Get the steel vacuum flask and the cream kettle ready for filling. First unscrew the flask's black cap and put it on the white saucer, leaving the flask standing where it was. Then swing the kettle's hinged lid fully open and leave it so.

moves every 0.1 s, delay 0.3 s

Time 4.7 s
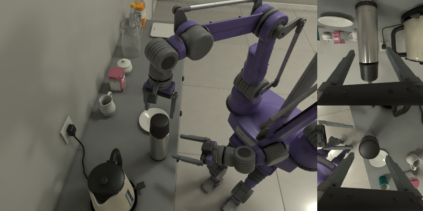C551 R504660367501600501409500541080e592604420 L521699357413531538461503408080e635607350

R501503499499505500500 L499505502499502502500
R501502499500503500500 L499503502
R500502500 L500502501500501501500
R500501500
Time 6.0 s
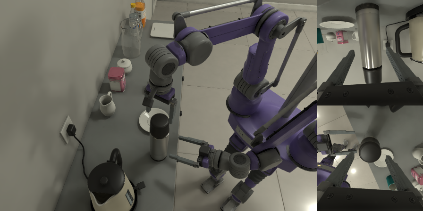C551 R505663366501600501415500552080e592604420 L518703359413526542456500410080e627611348

R501509499 L486503506
R500509500 L486503506
R501509500 L488503507
R501508500 L489503506
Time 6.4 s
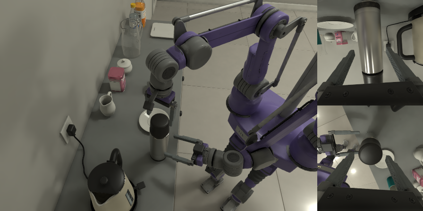C551 R505667366501600501415500552080e592604421 L514704362413526542456500410080e624613348

R501505500 L492502504
R500503500 L495502502
L498501501
hold
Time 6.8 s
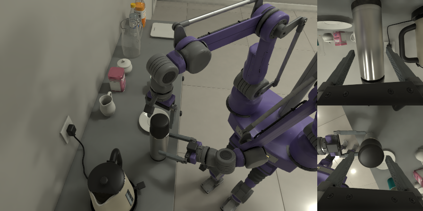C551 R505671366501600501415500552080e593604421 L508706364413526542456500410080e620615348

hold
R500501500 L498501501
R500503500 L496501502
R500507500 L494502503
R500510499 L492503505
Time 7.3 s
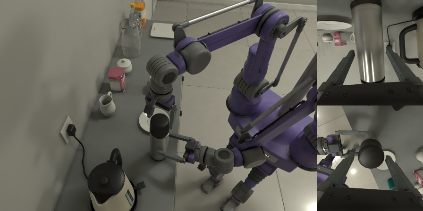C551 R505671366501600501415500552080e593604421 L508706365413526542457500410080e620615348

R501511499 L489503506
R501511500 L488503505
R501512500 L488504505
R501512500 L489504506
